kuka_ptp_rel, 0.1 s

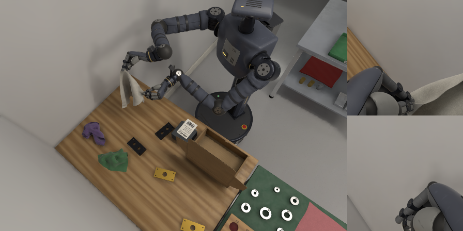R joints 89 25 -68 96 14 -106 135, 687 -146 462, 86 14 -49, 25 -95 17, 0, tips 11 52 123, 21 50 125, 1 51 126, -12 47 122, -27 49 110. L joints 43 -5 -62 88 -46 -82 157, 634 -90 269, 89 -45 -7, -45 -89 0, 0, tips 17 -48 124, 22 -55 127, 5 -43 124, -13 -47 122, -27 -49 109. Torso joints 729. Base. Camera 817 621 1386, -20 -40 -89, -85 52 -5

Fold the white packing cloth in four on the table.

; hold
